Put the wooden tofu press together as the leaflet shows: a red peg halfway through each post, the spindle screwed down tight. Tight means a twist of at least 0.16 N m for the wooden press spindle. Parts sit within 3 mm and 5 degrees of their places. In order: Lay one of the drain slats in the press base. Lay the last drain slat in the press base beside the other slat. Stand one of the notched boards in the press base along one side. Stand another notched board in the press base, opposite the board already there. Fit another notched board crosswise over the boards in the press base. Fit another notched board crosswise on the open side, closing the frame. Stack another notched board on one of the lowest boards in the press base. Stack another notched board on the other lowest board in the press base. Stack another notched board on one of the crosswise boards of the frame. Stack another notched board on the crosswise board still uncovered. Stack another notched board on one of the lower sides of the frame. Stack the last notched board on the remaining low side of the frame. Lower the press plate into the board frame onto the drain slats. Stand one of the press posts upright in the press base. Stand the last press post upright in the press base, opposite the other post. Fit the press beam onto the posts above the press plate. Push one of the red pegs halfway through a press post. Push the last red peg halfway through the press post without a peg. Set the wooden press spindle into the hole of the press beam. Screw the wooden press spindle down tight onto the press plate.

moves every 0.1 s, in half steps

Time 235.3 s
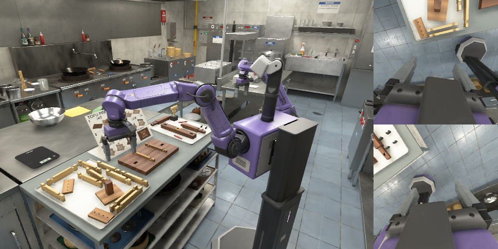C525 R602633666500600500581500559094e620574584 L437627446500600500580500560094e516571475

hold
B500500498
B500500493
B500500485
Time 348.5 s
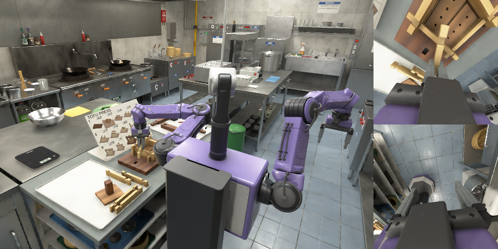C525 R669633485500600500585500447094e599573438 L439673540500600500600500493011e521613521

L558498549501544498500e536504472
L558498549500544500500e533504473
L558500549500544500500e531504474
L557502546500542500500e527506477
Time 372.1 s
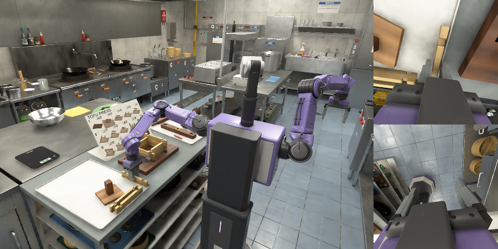C525 R712633557500600500585500447094e643574510 L432699501500600500550500587012e463627578

hold
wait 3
L500494500
L500490500
L498478499
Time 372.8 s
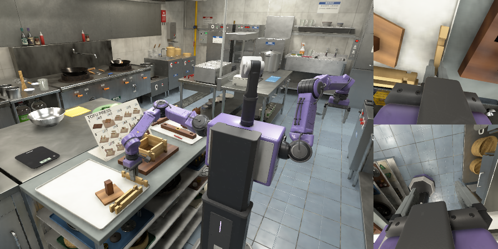C525 R712633557500600500585500447094e643574510 L432698501500600500550500587011e463627578

L498470499
L500456500
L502446501
L502440501
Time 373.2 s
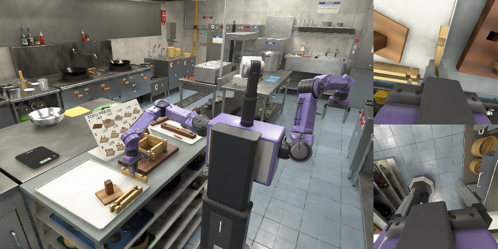C525 R712633557500600500585500447094e643574510 L432691501500600499550500587011e463626579

L500436500
L499438502e501506503
L499440506
L500446520
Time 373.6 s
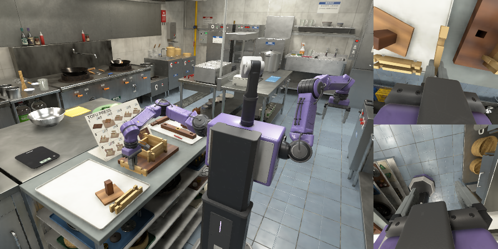C525 R712633557500600500585500447094e643574510 L432680502500600499550501587011e464626580

L501452538
L505460559501502498500
L506470577
L507478595
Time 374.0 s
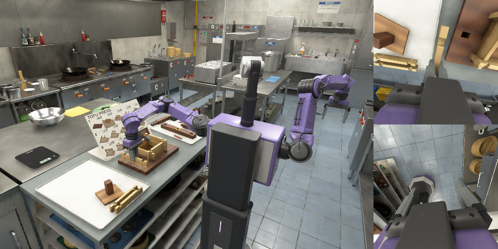C525 R712633557500600500585500447094e643574510 L433673509500600500550500586011e470622586

L506484607500502500500
L508486614
L508488614
L507490612503502499500
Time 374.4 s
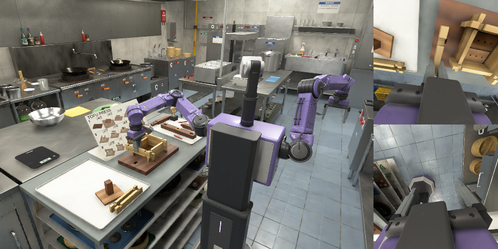C525 R712633557500600500585500447094e643574510 L434670530500600499551501586011e485615597

L505496605503504499500
L505502589
L506508572
L505512550
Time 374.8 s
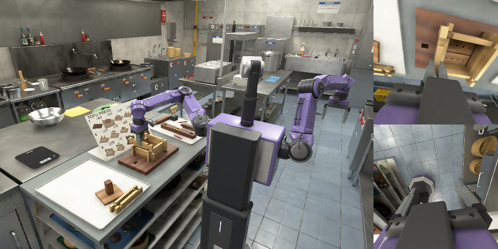C525 R712633557500600500585500447094e643574510 L435670547500600499553500585011e498612602

L504514532
L504514517
L501512507500500500500
hold
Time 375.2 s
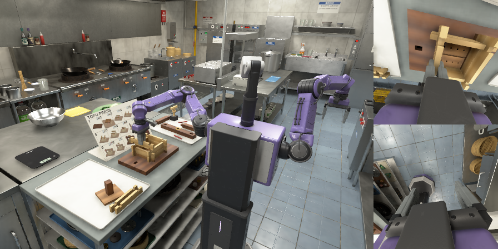C525 R712633557500600500585500447094e643574510 L435673551501600500553500585011e501612603

hold
L500500500
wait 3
L502502501
L503504499
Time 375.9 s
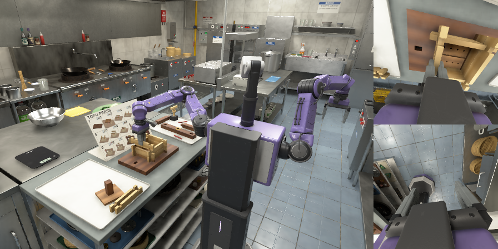C525 R712633557500600500585500447094e643574510 L436673551501600500553500585011e501612603

L503508499
L501510498
L501512498
L501514498
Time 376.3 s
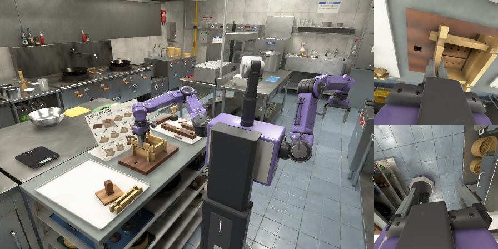C525 R712633557500600500585500447094e643574510 L436675551501600500553500585011e501612603

L501516498
L502516501
L502514501
hold
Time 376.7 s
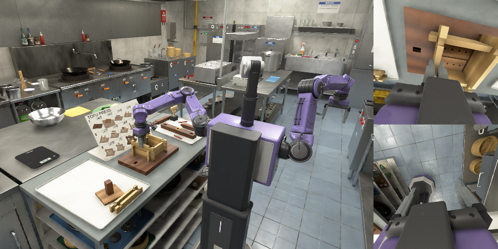C525 R712633557500600500585500447094e643574510 L436678551500600500553500585011e501613603

L501506498
hold
hold
L500500500
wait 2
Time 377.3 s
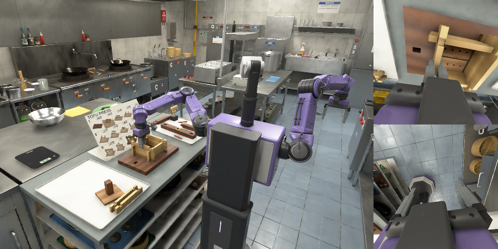C525 R712633557500600500585500447094e643574510 L436679551501600500553500585011e501613603

L500500500500500500514
L500500500500500500513
hold
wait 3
L500496500
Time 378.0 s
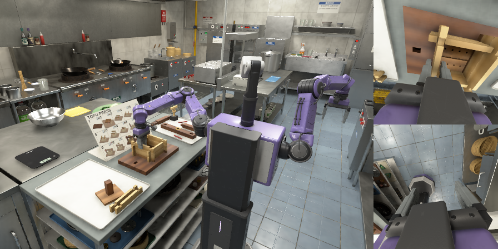C525 R712633557500600500585500447094e643574510 L436679551501600500553500585024e501613603

L500492500e499506502
L501482498
L502476496
L500468496
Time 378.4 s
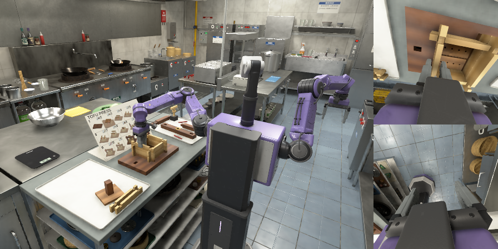C525 R712633557500600500585500447094e643573510 L436676551501600500553500585024e501613604

L499462493500498500494
L499464482500492500500
L500468470500484500500
L499478452500474500500
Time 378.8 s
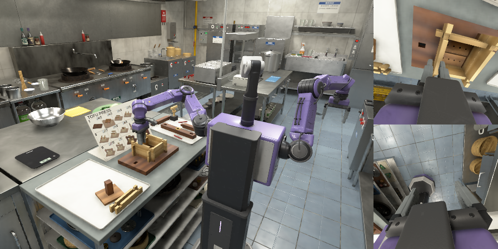C525 R712633557500600500585500447094e643573510 L436669547500600500547500588018e500611603

L499486436500468500500
L498494423500462500500e443508476
L497498416500458500500e436512472
L497500412500456500500
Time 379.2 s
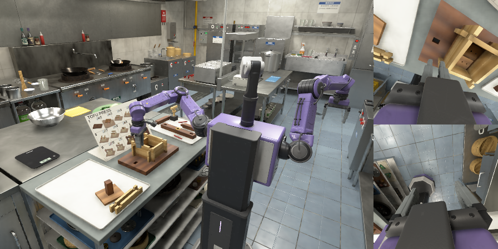C525 R712633557500600500585500447094e643574510 L436668535500600500529500596018e491612599

L497500410500456500500
L499504410500454500500
L499508410500454500500
L498512412500456500500
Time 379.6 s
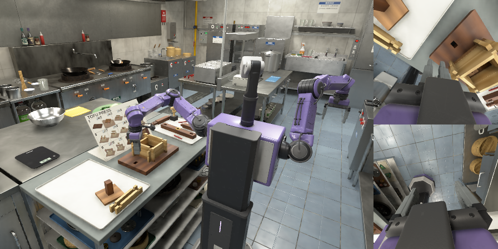C525 R712633557500600500585500447094e643574510 L435669517501600501498499600018e478614591

L498516414498456499500e432544451
L499520415497456501500e432562449
L499522415497456501500e433572443
L499524415499454502500e438572437
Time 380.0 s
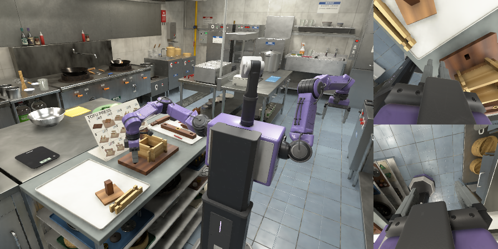C525 R712633557500600500585500447094e643574510 L435672502501600500471500596018e466623582

L498524414500454500500e443566430
L499526415500456500500
L498524414499456502500
L499528415499456502500
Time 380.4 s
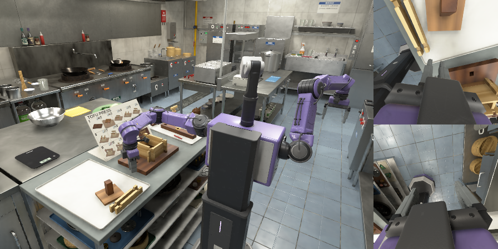C525 R712633557500600500585500447094e643574510 L435677487500600501446500584018e457634569

L500528418499454502500e469538424
L500528418500456500500e474530424
L500526418499456502500
L501526422499458502500
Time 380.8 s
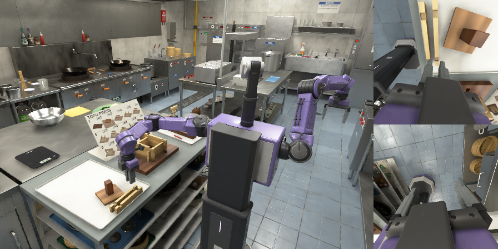C525 R712633557500600500585500447094e643574510 L435682472500600501425499566018e452640555

L501528431499462502500
L499530445500470500500
L500532459500480500500
L498530473499488502500
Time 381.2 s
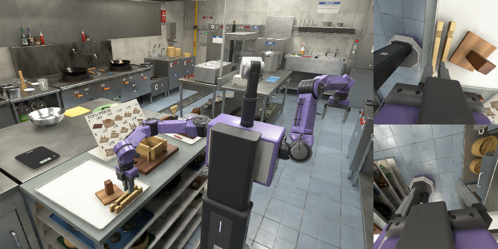C525 R712633557500600500585500447094e643574510 L435687463500600501415499552018e450643545

L499528487499494502500
L498522495
L501514498
L500508500
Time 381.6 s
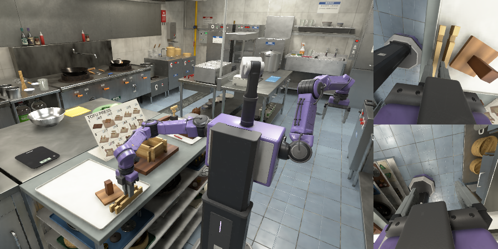C525 R712633557500600500585500447094e643574510 L435691462499600501414499551018e450644544

hold
hold
L500500500
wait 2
L500502500
hold
L500506500498500499500e502510501
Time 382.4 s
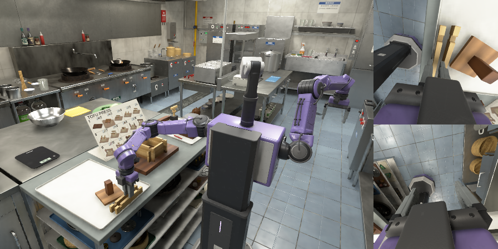C525 R712633557500600500585500447094e643574510 L435691462499600501414499551018e450645544

L498510499
L498516499
L498520499
L500522500
